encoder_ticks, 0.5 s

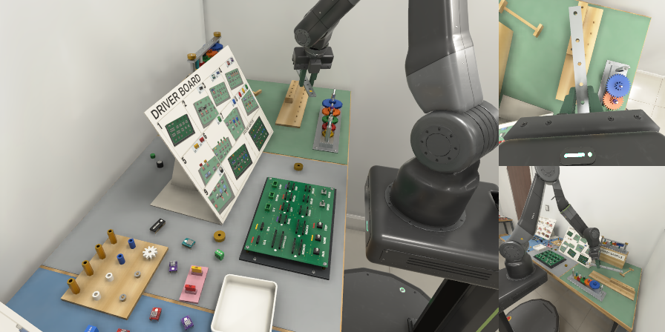R joints 40 35 101 -22 28 49, 379 -403 937, 12 -33 -94, -94 -33 0, 21. Torso joints 460. Camera 305 602 1372, 20 -76 -62, -97 -26 1
2508,2441,3203,1793,2363,2604,21,460

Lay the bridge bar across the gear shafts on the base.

2511,2372,3395,1600,2317,2980,0,460
